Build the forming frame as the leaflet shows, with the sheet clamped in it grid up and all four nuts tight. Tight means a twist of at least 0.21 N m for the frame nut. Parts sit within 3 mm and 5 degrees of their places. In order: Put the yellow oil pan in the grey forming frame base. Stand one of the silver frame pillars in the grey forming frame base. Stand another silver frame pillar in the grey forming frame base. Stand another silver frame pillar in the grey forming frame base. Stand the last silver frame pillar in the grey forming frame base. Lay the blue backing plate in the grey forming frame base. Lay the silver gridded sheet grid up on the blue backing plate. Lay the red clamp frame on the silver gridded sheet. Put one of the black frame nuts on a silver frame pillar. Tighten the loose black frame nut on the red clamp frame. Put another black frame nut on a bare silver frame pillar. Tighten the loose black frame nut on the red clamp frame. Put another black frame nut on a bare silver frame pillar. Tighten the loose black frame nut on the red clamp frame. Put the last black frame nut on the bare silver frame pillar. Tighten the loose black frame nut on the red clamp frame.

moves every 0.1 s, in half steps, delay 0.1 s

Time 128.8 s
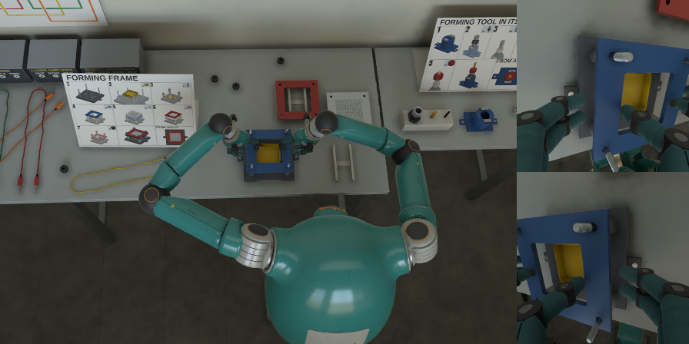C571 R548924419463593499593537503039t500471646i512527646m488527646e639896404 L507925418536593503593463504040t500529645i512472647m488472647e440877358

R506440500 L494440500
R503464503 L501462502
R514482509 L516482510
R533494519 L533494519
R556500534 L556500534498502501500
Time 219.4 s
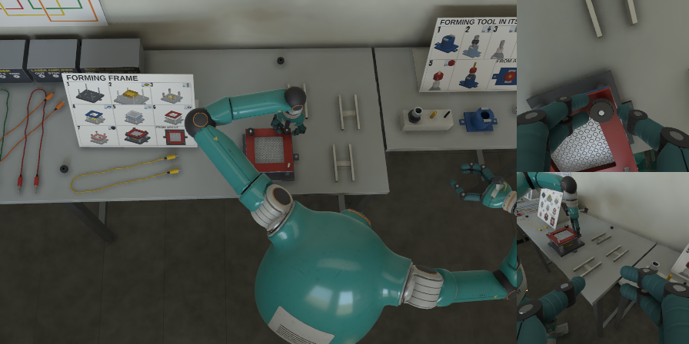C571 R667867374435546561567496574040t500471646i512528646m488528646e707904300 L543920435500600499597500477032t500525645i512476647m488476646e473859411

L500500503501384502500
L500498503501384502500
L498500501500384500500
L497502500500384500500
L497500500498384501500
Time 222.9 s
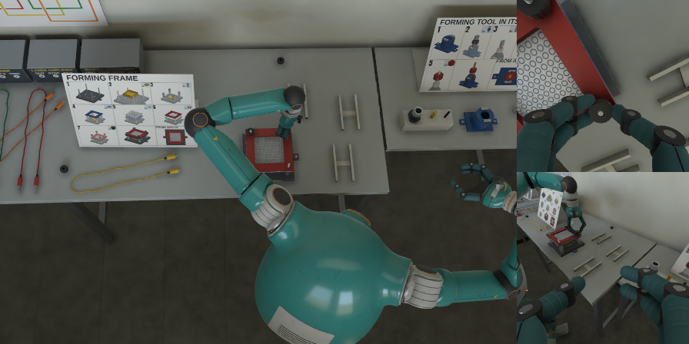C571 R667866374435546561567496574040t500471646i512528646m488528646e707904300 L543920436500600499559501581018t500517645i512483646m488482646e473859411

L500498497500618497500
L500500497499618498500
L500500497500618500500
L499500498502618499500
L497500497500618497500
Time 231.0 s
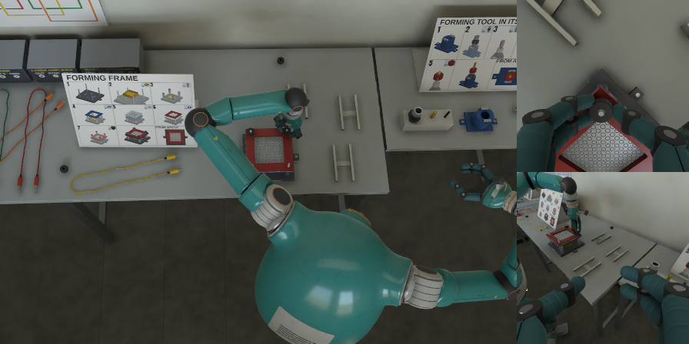C571 R667866374435546561567496574040t500471646i512528646m488528646e707903300 L543921435499600500560501420018t500518645i512483646m488483646e473859411

L497500500499620498500
L497500500502620499500e497494497
L497500500502618499500
L497500500499618498500
L497500500499620498500
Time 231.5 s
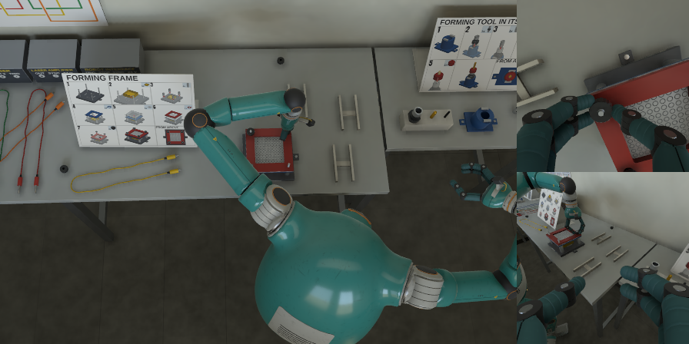C571 R667866374435546561567496574040t500471646i512528646m488528646e706903299 L542921435499600501454500411018t500518645i512482646m488483646e472859411

L498500501500612500500
L498500501500568500500
L498500501500524500500
L499500498500504500500
hold
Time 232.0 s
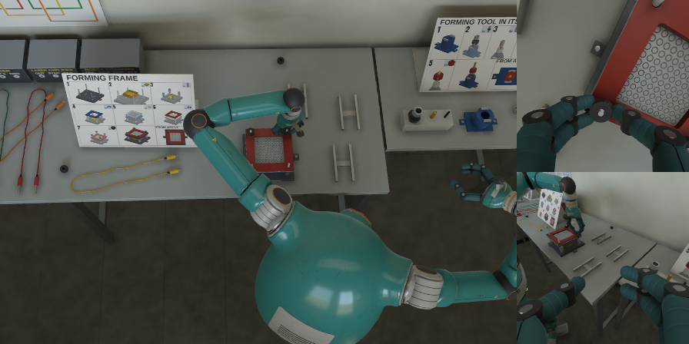C571 R667867374435546561567496574040t500471646i512528646m488528646e706903299 L542921435500600501410500457018t500518645i512482646m488483646e472860411

Lt500491497i500508498m500507498
L499500498500496500500t500497499i500503499m500503499
L500500500500490500500t500501500i500499500m500499500
L500500500500480500500t500502500i500498500m500498500
L500500500500464500500t500503500i500497500m500497500
L500500500500430500500t500504500i500497500m500497500
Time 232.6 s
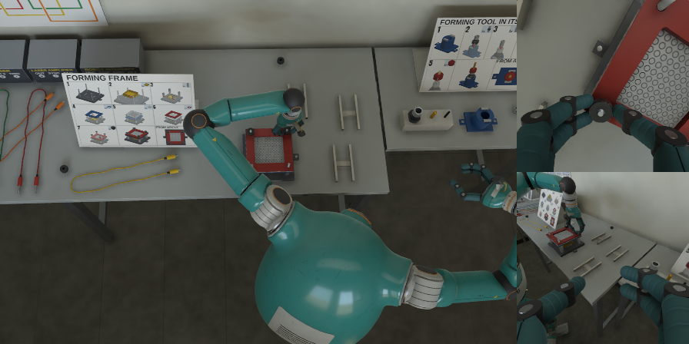C571 R667866374435546561567496574040t500471646i512528646m488528646e706903299 L542921435500600501414500449022t500519645i512480646m488481647e472860411

Re501500502 L502500499498400501500i500497500e503494500
L502500499498388501500m500498500
L503498500501384502500t500502500m500498500
L503498500501382502500
L503500500500384500500
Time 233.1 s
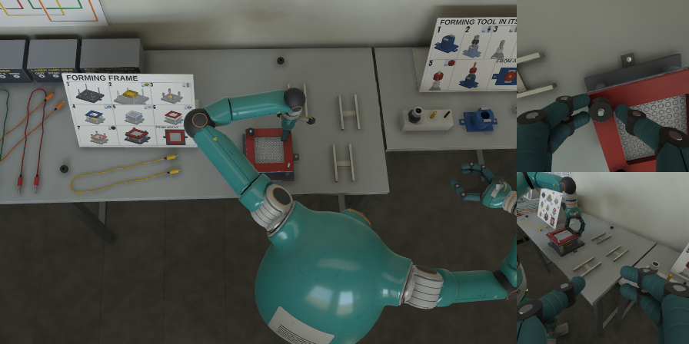C571 R667866374435546561567496574040t500471646i512528646m488528646e707904300 L542921435499600500485500401029t500523645i512477647m488477647e472859411

L501502502500384500500
L501502502500384503500
L503500500500384503500
L501500502500384500500e501494502
L500500503500384500500
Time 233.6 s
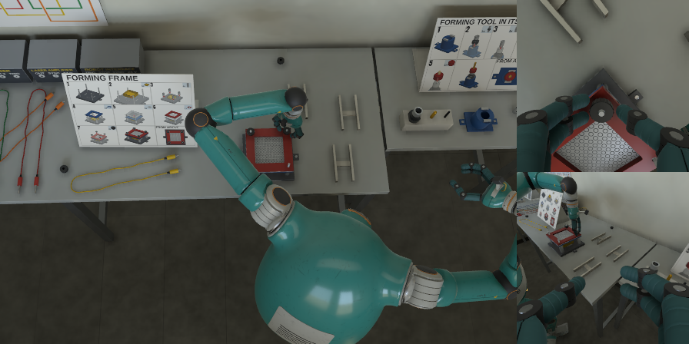C571 R667866374435546561567496574040t500471646i512528646m488528646e707904300 L543921435499600499581501442031t500524645i512476647m488476647e473860412

L500498503501382502500
L501500502500384503500
L501500502500386500500
L498500501500384500500
L498500501498384501500
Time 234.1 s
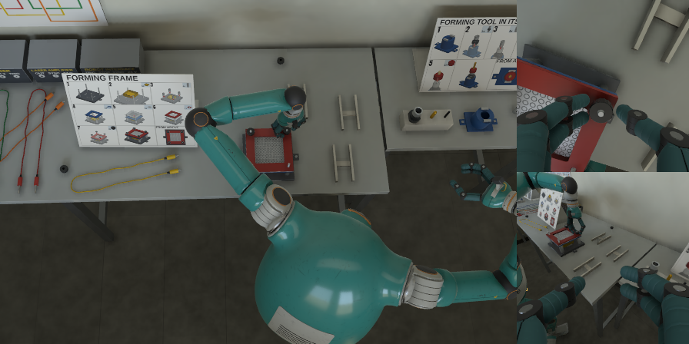C571 R667867374435546561567496574040t500471646i512528646m488528646e707904300 L543921436500600499589500546031t500524645i512476647m488476647e473859411

Re501500502 L498500501500384503500e500490497
L498500501500382503500
L497498500501384502500
L497500500500384500500
L497502500500384500500
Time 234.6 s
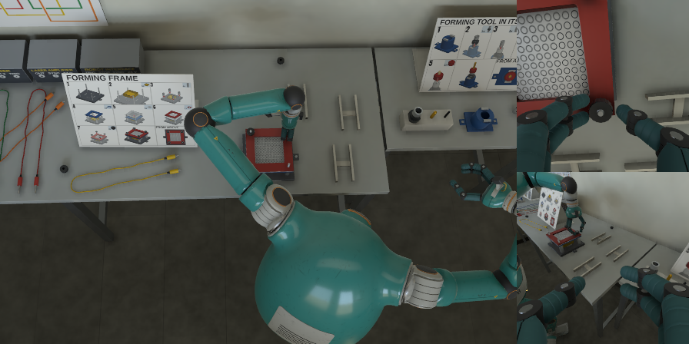C571 R667867374435546561567496574040t500471646i512528646m488528646e707904300 L542921436500600500499500600031t500524645i512476647m488476647e473857411

L497500500498384501500
L499500498500384503500
L499500498500384503500
L500500497500384500500
L500500497500390500500
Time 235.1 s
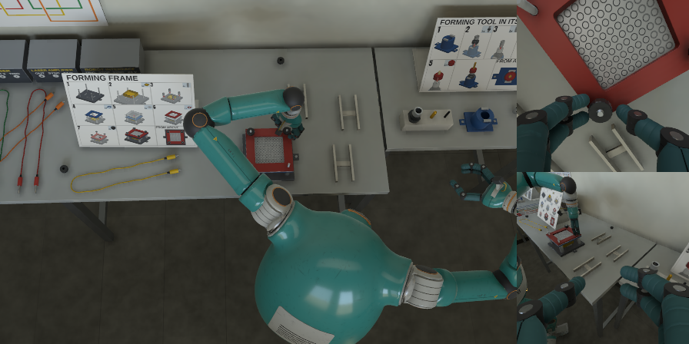C571 R667866374435546561567496574040t500471646i512528646m488528646e707904300 L542921436500600500411500545031t500524645i512476647m488476647e472857410

L499500498500432500500
L500500500500476500500
L500500500
hold
Lt500497501i500504500m500504500
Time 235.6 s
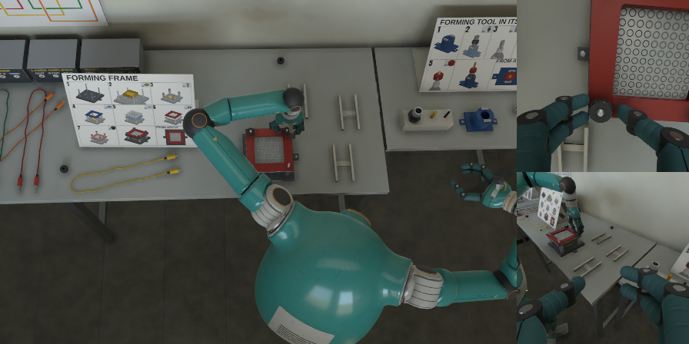C571 R667866374435546561567496574040t500471646i512528646m488528646e707904300 L542921435500600501400500494031t500524645i512476647m488476647e472857410

L500500500500502500500t500490501i500510500m500511500
L500500500500504500500t500497499i500503499m500503499
Lt500498500i500501500m500501500
L498500501500504500500t500495498i500504498m500504498
L498500501500508500500t500489497i500509498m500509498
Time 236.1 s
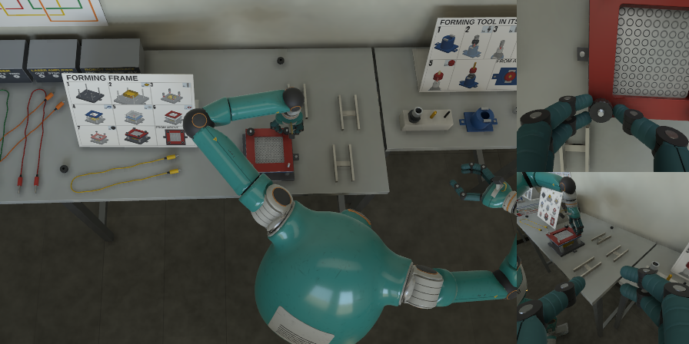C571 R667867374435546561567496574040t500471646i512528646m488528646e707904300 L542921435500600501400500496023t500520645i512480647m488480647e472857410

L500500500500518500500t500484494i500513496m500513496
L500500500500556500500i500514496m500513496
L498500501500596500500t500485494e502494499
L501500502500614500500i500512496
L501498502500618500500
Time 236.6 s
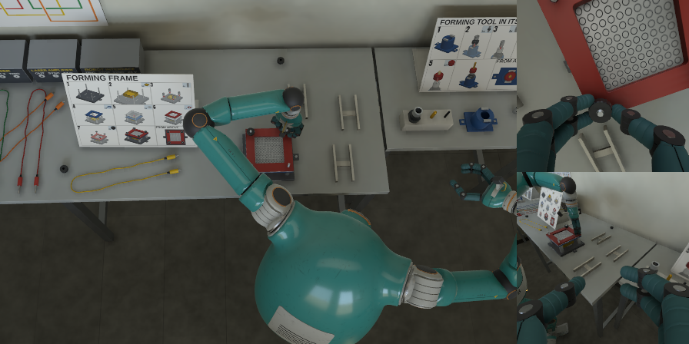C571 R667867374435546561567497574040t500471646i512528646m488528646e707904300 L542921436500600500412500547018t500517645i512482646m488482646e472857410

L501500502500618497500
L501500502500618497500
L501500502500620500500
L503500500500620500500
L502500499500618497500
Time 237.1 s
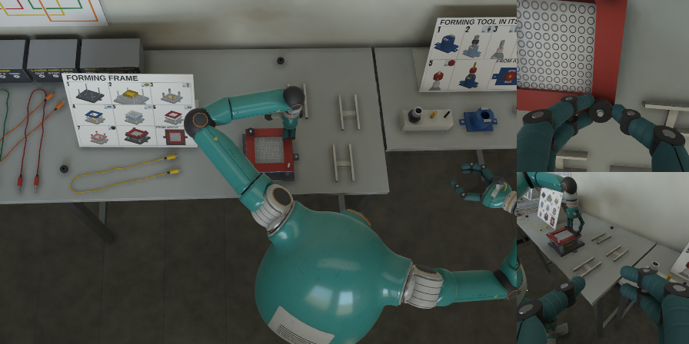C571 R667866374435546561567496574040t500471646i512528646m488528646e707904300 L543921436500600499504501600018t500517645i512482646m488482646e472858411

L502500499500618497500e502494499
L502500499502620499500
L502500499502618499500
L500500497500618500500
L499500498500620500500
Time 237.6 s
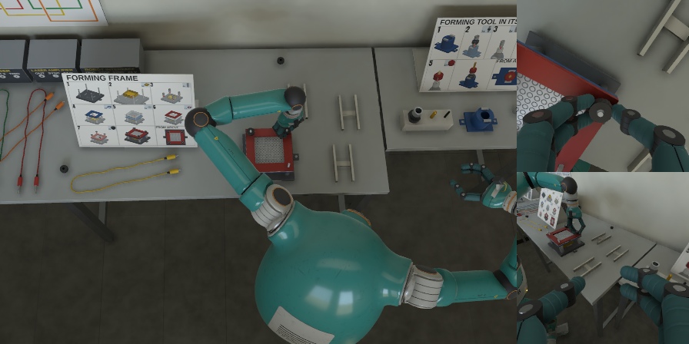C571 R667867374435546561567496574040t500471646i512528646m488528646e707904300 L543921435500600499592500540018t500517645i512482646m488482646e473858411

L499500498499618498500
L499498498500618497500
L499500498500620497500
L499500498502620499500
L497500500500618500500e497496500
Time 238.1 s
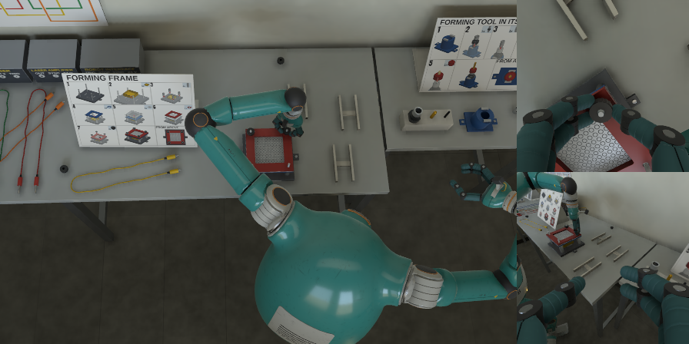C571 R667866374435546561567496574040t500471646i512528646m488528646e707904300 L543921435499600499576500435018t500517645i512482646m488483646e473860412

L497500500499618498500
L497500500499618498500
L497500500502620499500
L497500500502620499500
L497500500499618498500
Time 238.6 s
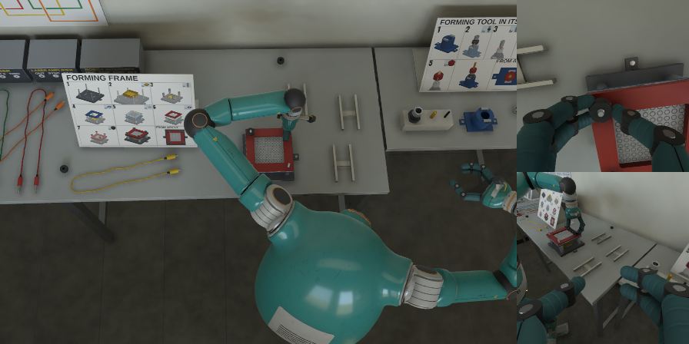C571 R667867374435546561567497574040t500471646i512528646m488528646e707904300 L542921435499600501474501403018t500517645i512482646m488483646e472860411

L498500501499618498500e499494498
L498500501500612500500
L498500501500570500500
hold
L499500498500504500500
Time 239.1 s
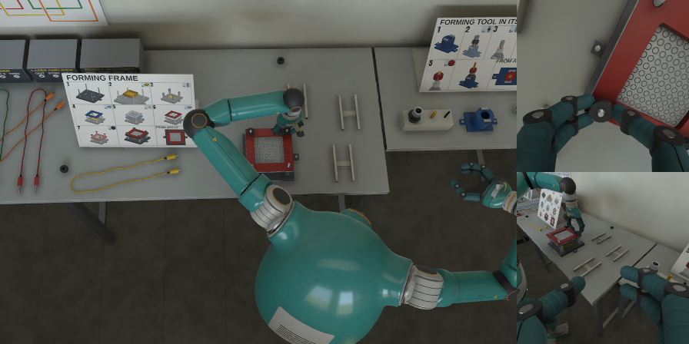C571 R667867374435546561567497574040t500471646i512528646m488528646e706903299 L542921435500600501410500457018t500517645i512482646m488483646e472859410

hold
hold
L500500500500496500500t500489496i500509497m500508497
L500500500500490500500t500496499i500503499m500503499
L499500498500478500500t500501500i500499500m500499500
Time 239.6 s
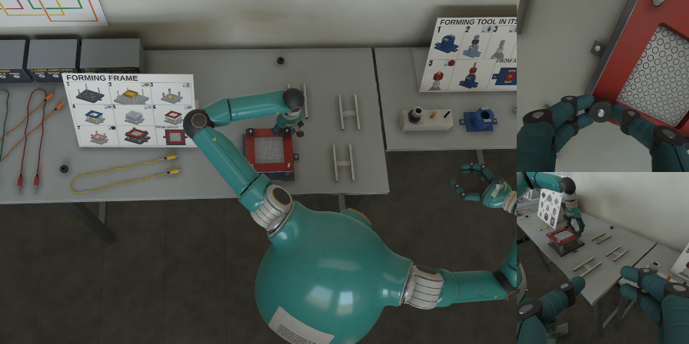C571 R667867374435546561567496574040t500471646i512528646m488528646e706903299 L542921435500600501410500455018t500517645i512482646m488483646e472859410

L499500498498462501500t500502500i500498500m500498500
L502500499498432501500t500503500i500497500m500497500
L502500499501402502500t500504500i500496500m500497500
L502500499501386502500t500505500i500496500m500496500
L503500500500382500500i500498500m500497500
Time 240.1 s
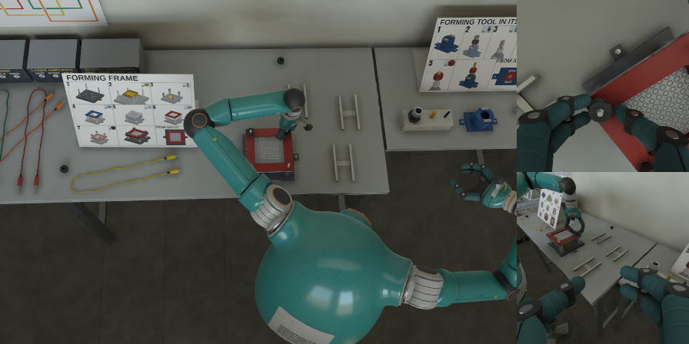C571 R667867374435546561567496574040t500471646i512528646m488528646e706903299 L542921435499600501453500412027t500522645i512478647m488478647e472859411

L504500502500384500500
L503500500498384501500e504496505
L503500500498384501500
L501498502501384502500
L501498502501384502500
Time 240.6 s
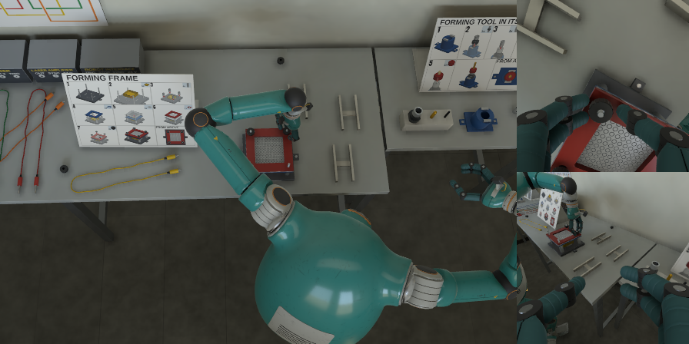C571 R667867374435546561567496574040t500471646i512528646m488528646e707904300 L543921435499600499557500418032t500525645i512476647m488476647e473859411

L501500502501384502500
L501500502500382500500
L500500503500382500500
L500500503498384501500
L500500503500386503500e501494502
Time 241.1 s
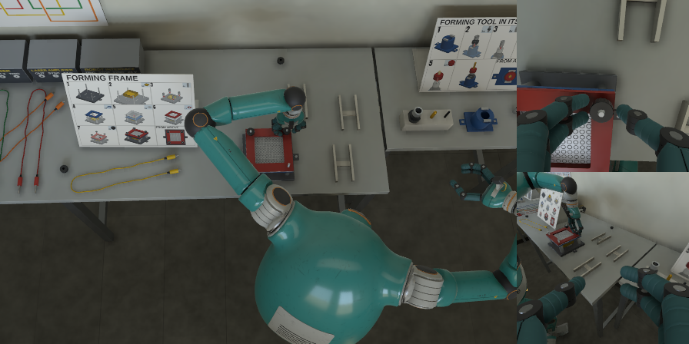C571 R667866374435546561567496574040t500471646i512528646m488528646e707904300 L543921435500600499599500514032t500525645i512476647m488476647e473859411

L500500503500384503500
L498500501501384502500
L497502500500384500500
L497500500500384500500
L497500500498382501500
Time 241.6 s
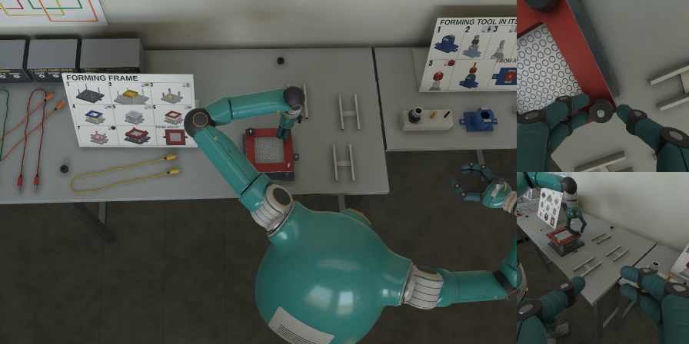C571 R667867374435546561567497574040t500471646i512528646m488528646e706904299 L542921436501600500533500595032t500525645i512476647m488476647e473858411

L498500501500384503500
L498500501500384503500
L499500498500384500500
Re501500502 L497500497500384500500e498488494
L499500498501392502500
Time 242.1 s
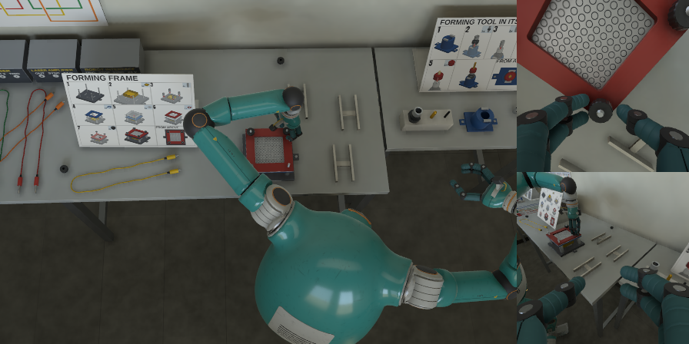C571 R667867374435546561567496574040t500471646i512528646m488528646e706903299 L542921436501600500431500572032t500525645i512476647m488476647e472858410

L500500500501432502500
L500498500500476500500
hold
hold
Lt500496500i500505500m500505500
Lt500495500
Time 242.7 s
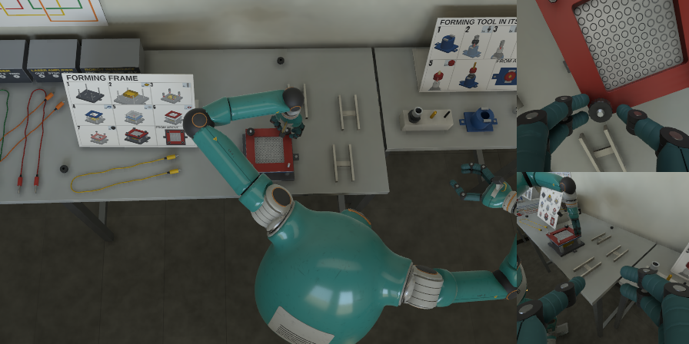C571 R667866374435546561567496574040t500471646i512528646m488528646e707904300 L542921435500600501408500538032t500525645i512476647m488476647e472857410

Lt500495500i500505500m500505500
Lt500495500i500506500m500505500
Lt500495500i500501500m500501500
Lt500499499i500502499m500502499
Lt500490496i500509497m500508497
Lt500482492i500516494m500516494
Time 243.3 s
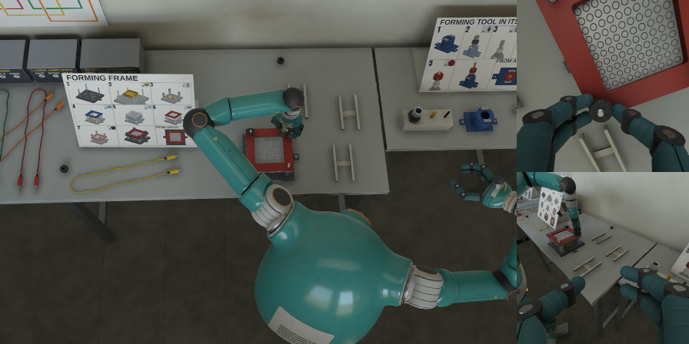C571 R667866374435546561567496574040t500471646i512528646m488528646e707904300 L542921435500600501408500538021t500519646i512481647m488480647e472857410

L500500500500502500500t500476488i500521491m500520492
L500500500500516500500
L500500500500536500500t500477489i500520492m500519493
L501500502500568500500
L501500502499600498500
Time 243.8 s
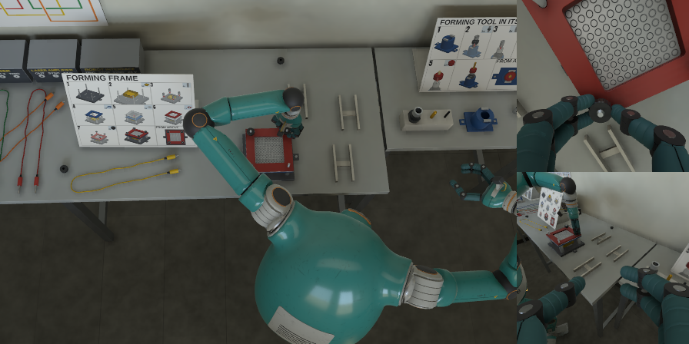C571 R667866374435546561567496574040t500471646i512528646m488528646e707904300 L542921435500600501413500550017t500517645i512483646m488483646e472857410

L501500502499614498500
L501500502502616499500
L503500500502618499500
Re501500502 L502500499500618500500e503498503
L502500499500616500500
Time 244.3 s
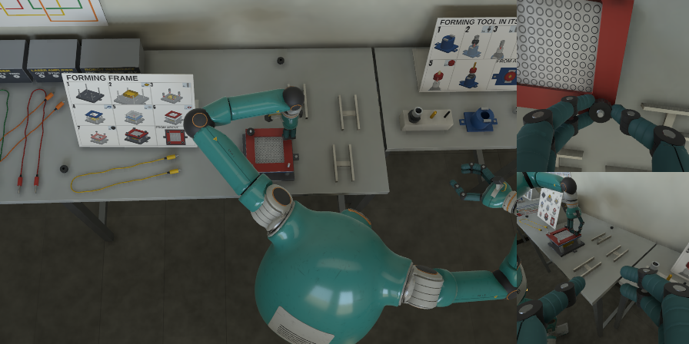C571 R667866374435546561567496574040t500471646i512528646m488528646e707904300 L542921436501600500498500600017t500517645i512483646m488483646e472858411

L502500499500616497500
L502500499500618497500
L502500499500616500500
L499500498500616500500
L497500500500618497500
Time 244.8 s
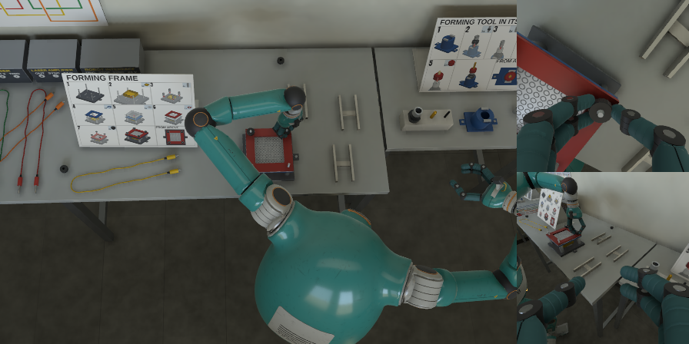C571 R667866374435546561567496574040t500471646i512528646m488528646e707904300 L543921435500600499588501547017t500517645i512483646m488483646e473859412

L496500501500618497500e499496498
L495500504502616499500
L497500505502616499500
L498500507502616499500
L499500508502618499500
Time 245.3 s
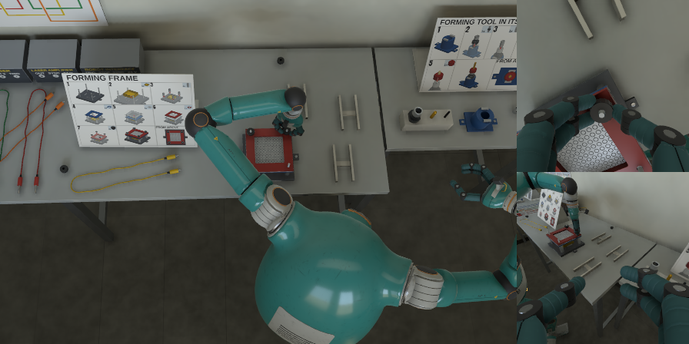C571 R667866374435545561567496574040t500471646i512528646m488528646e707904300 L543921435499600499582500442017t500518645i512484646m488484646e473860412

L501500507502616499500e503498503
L502500506502604499500
L504500505502588499500t500475488i500517493m500516493
L504500505502574499500
L508498503500560497500m500514494
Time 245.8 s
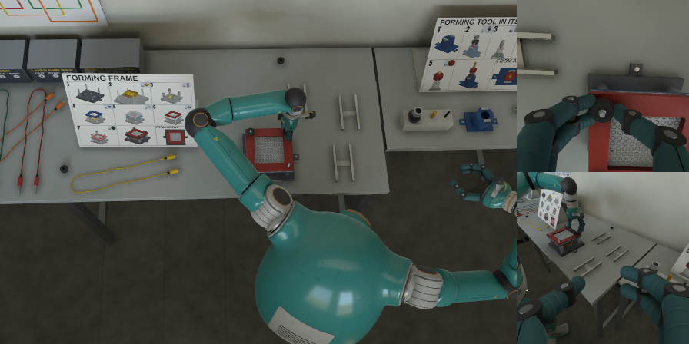C571 R667866374435546561567496574040t500471646i512528646m488528646e707904300 L542921435498600500496500400017t500519645i512483646m488486646e473860412

L510498502499534498500t500474487i500519492m500511495
L510498502500512500500
hold
hold
L508498503500522497500
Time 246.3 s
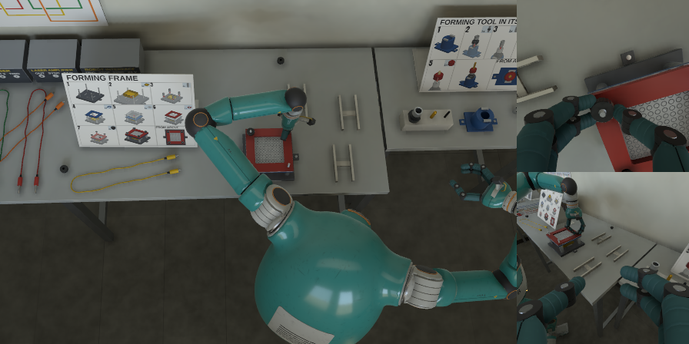C571 R667866374435546561567496574040t500471646i512528646m488528646e707904300 L542921435498600500469499405016t500519645i512484646m488486645e473860412

L508498501500546497500
L507498502500554497500
L507498502500556497500i500517494m500515495
L506498500500556497500
L506498500500554497500
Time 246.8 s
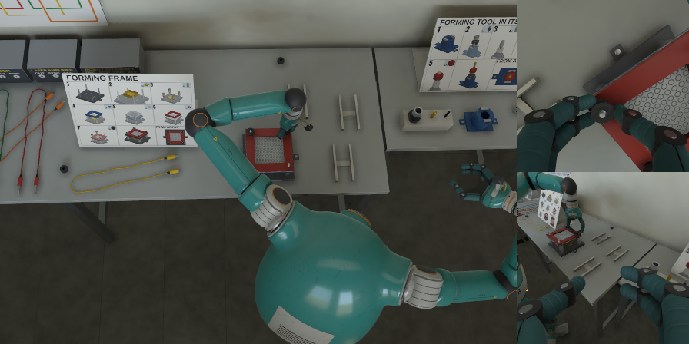C571 R667866374435546561567496574040t500471646i512528646m488528646e707904300 L542921435499600500437499422017t500519645i512484646m488485646e473861412

L509500498500534497500
Li500520491m500512495
L509500495500504500500
hold
hold
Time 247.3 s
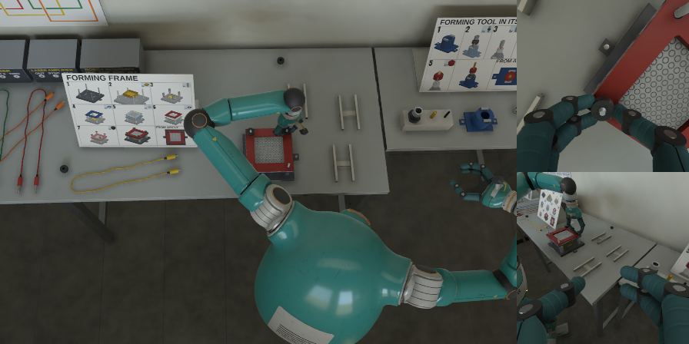C571 R667866374435546561567496574040t500471646i512528646m488528646e707904300 L542921436499600501420500440016t500518645i512483646m488487646e473861411

Lt500480491i500515494m500509496
L507500496499498498500t500493498i500505499m500503499
L506500495499484498500t500501500i500499500m500499500
L505500496499466498500t500502500i500498500m500498500e500492500
L502500496499440498500t500503500i500497500m500498500
L500500497500416500500t500503500i500496500m500497500
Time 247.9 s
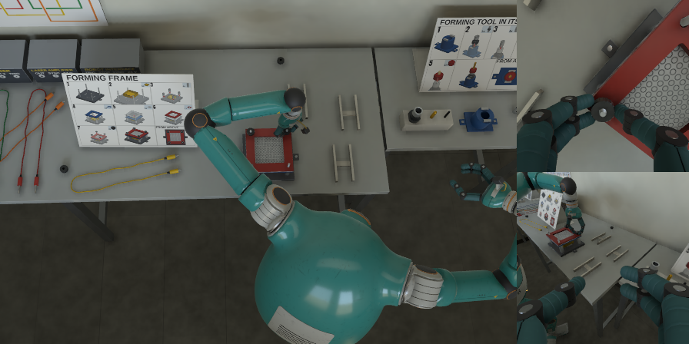C571 R667866374435546561567496574040t500471646i512528646m488528646e707904300 L542921435499600501428500431022t500521646i512481647m488484646e473860411

L500500497501406502500t500506500i500493500m500491500
L500500497501404502500t500504500m500490500
L502500499500404500500m500493500
L500500500500410500500m500498500
L500500500500444500500
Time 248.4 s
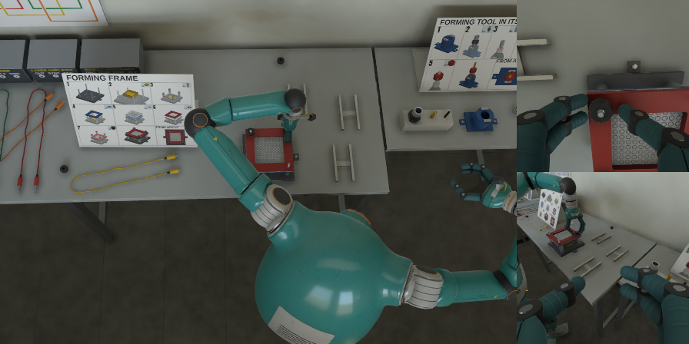C571 R667867374435546561567496574040t500471646i512528646m488528646e707904300 L542921435499600500504501400036t500527646i512474647m488474647e473860411

hold
hold
hold
Lt500495500i500505500m500505500
hold
Lt500495500i500505500m500505500
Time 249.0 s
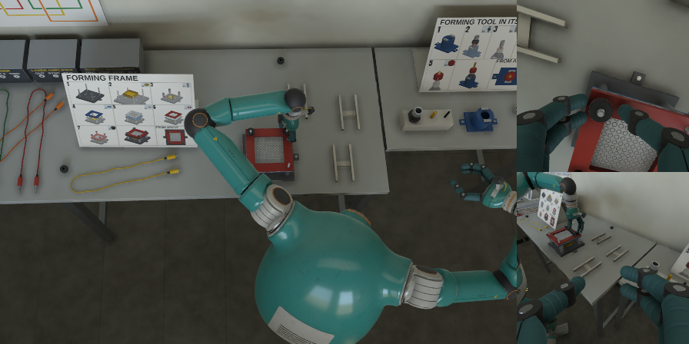C571 R667866374435546561567496574040t500471646i512528646m488528646e707904300 L542921435499600500529501404034t500526646i512474647m488475647e473860411

Lt500495500i500505500m500505500
Lt500495500i500505500m500505500
Lt500495500i500505500m500505500
Lt500499500i500500499m500505500
Lt500495498i500504499m500504499
